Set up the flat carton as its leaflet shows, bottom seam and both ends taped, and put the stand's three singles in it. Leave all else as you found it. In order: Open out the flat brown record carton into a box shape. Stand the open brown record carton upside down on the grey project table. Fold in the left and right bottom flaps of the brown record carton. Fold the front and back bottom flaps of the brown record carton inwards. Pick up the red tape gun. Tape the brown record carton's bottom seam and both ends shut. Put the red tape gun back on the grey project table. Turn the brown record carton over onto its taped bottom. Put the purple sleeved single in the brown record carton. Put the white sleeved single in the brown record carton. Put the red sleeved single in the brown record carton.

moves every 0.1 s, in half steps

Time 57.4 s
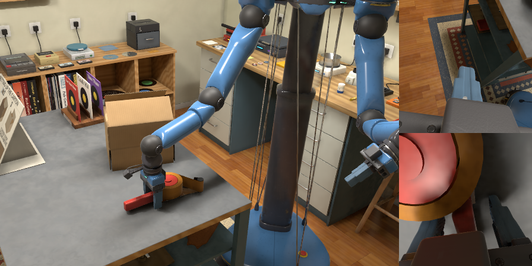C528 R470731548500600500558500418057e520656608 L620669501427566484480502598000e664662584

R500510500
R500510500500500500460
R500510500500500500465
hold
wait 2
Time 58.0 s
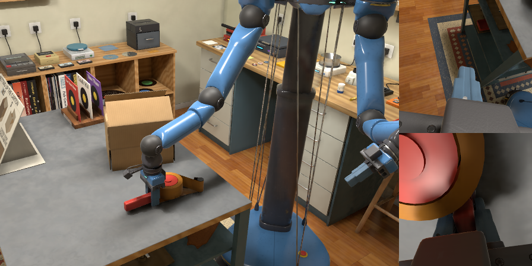C528 R470731548500600500558500418026e520656608 L620669501427566484480502598000e664662584

R498476500
R498444498
R503434495501506496500 L500508502
R513440492501514492500 L501504504
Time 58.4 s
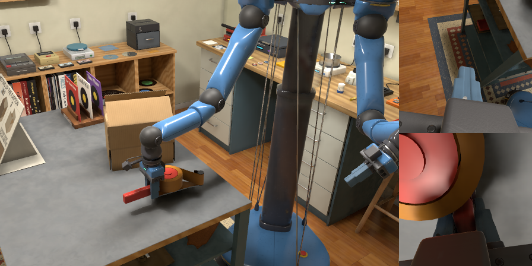C528 R470721547500600500556499417026e521657609 L619669500427566484480502598000e664662584

R525452480502528484500 L497500507500498500500
R538466468502540475500 L495496507500496500500
R543474461504546471500 L493496507498494498500
R545474461503550469500 L491496507498494498500
